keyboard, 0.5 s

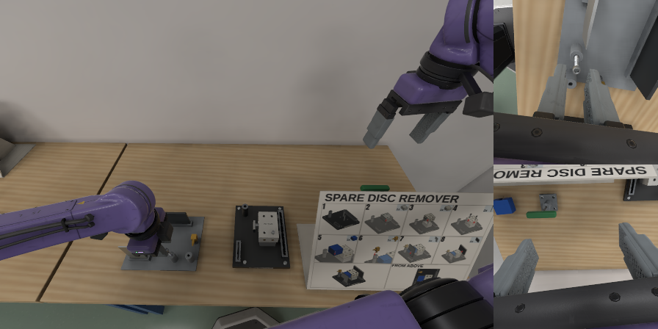R 297 276 310, 0 100 0, -99 0 -14, 94. L -216 539 185, 0 100 0, 1 0 100, 24. Base. Camera 659, 0 76 65, 100 0 0

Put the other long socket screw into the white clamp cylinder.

L> a1 f21 w2 x4
